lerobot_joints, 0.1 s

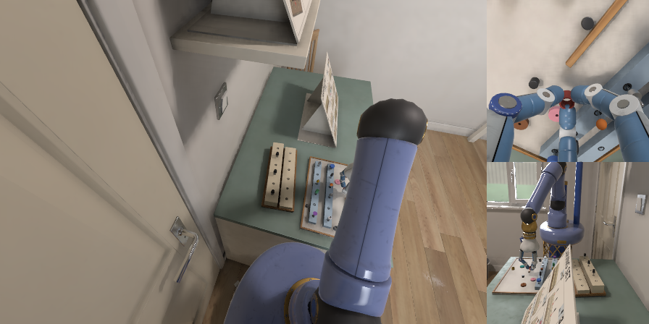R joints -5 46 -24 101 28 39 -132, 522 -111 55, 0 0 -100, -13 99 0, 11, tips 0 -13 146, 11 6 146, -13 7 146. Torso joints 585. Base. Camera 11 172 781, 57 17 -80, 28 -96 0
{"j1.pos": -4.6, "j2.pos": 45.7, "j3.pos": -24.1, "j4.pos": 101.2, "j5.pos": 27.7, "j6.pos": 39.0, "j7.pos": -132.4, "grip.pos": 7, "thumb_x.pos": 0.0, "thumb_y.pos": -13.2, "thumb_z.pos": 145.9, "index_x.pos": 10.7, "index_y.pos": 6.0, "index_z.pos": 146.5, "middle_x.pos": -12.7, "middle_y.pos": 7.0, "middle_z.pos": 146.3, "t1.pos": 585.5, "forward.pos": 0.0, "left.pos": 0.0, "turn_left.pos": 0.0}

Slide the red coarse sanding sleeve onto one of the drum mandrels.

{"j1.pos": -7.4, "j2.pos": 42.6, "j3.pos": -24.9, "j4.pos": 104.1, "j5.pos": 26.7, "j6.pos": 39.2, "j7.pos": -130.2, "grip.pos": 0, "thumb_x.pos": 0.0, "thumb_y.pos": -8.5, "thumb_z.pos": 143.3, "index_x.pos": 4.5, "index_y.pos": 2.6, "index_z.pos": 143.3, "middle_x.pos": -6.5, "middle_y.pos": 3.9, "middle_z.pos": 143.4, "t1.pos": 585.6, "forward.pos": 0.0, "left.pos": 0.0, "turn_left.pos": 0.0}
